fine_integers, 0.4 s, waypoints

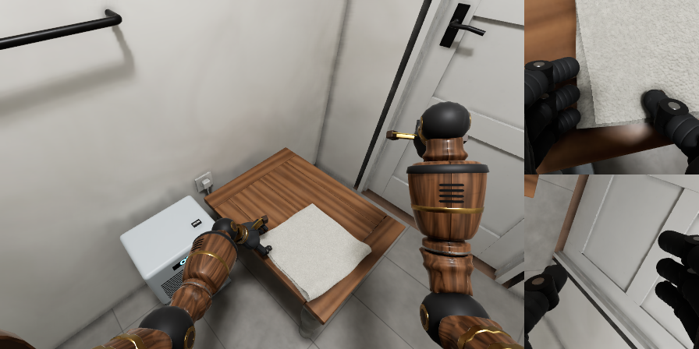R 676 -400 887, 56 -41 -72, 76 -9 64, 71, tips 0 -45 145, 23 44 147, 0 44 147, -23 44 147. L 631 21 477, 36 -49 -79, -88 -47 -11, 50, tips 0 35 145, 23 -33 147, 0 -33 147, -23 -33 146. Head 3 46. Camera 130 4 1332, 70 3 -72, 5 -100 0
67582,-39999,88706,18901,14750,2646,7134,0,-4536,14512,2303,4369,14681,0,4367,14687,-2303,4387,14677,63113,2115,47690,23502,-14693,8774,5048,0,3506,14493,2303,-3314,14687,0,-3312,14680,-2303,-3279,14610,497,7980

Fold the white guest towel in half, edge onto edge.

67632,-39990,88695,18919,14748,2618,7157,0,-4577,14511,2303,4383,14681,0,4405,14688,-2303,4425,14678,63334,2429,47515,23200,-15338,8834,18,0,130,13345,2303,-1313,14207,0,-1361,14200,-2303,-1299,14237,498,7985
